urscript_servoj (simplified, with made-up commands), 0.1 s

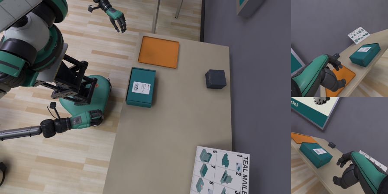R joints 91 116 -104 137 123 -11 -40, 398 -293 971, 40 33 -86, 80 34 50, 36, tips 15 21 125, 23 72 125, 6 73 125, -9 40 66, -21 39 59. L joints -65 58 59 137 -77 22 155, 394 289 971, 39 -34 -85, -80 33 -50, 34, tips 15 -22 124, 24 -71 125, 6 -72 125, -10 -41 66, -22 -39 59. Torso joints 251. Base. Camera 643 -418 1756, -1 33 -94, 98 17 5
right: servoj([1.5942, 2.0302, -1.8142, 2.3853, 2.1433, -0.1997, -0.6919])
right: rq_move(159)
right: set_thumb([0.015, 0.021, 0.125])
right: set_index([0.023, 0.072, 0.125])
right: set_middle([0.006, 0.073, 0.125])
right: set_ring([-0.009, 0.040, 0.066])
right: set_little([-0.021, 0.039, 0.059])
left: servoj([-1.1416, 1.0162, 1.0225, 2.3985, -1.3384, 0.3816, 2.6985])
left: rq_move(164)
left: set_thumb([0.015, -0.022, 0.124])
left: set_index([0.024, -0.071, 0.125])
left: set_middle([0.006, -0.072, 0.125])
left: set_ring([-0.010, -0.041, 0.066])
left: set_little([-0.022, -0.039, 0.059])
set_torso([0.251])
set_base([0.000, 0.000, 0.0000])

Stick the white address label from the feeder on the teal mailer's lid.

halt
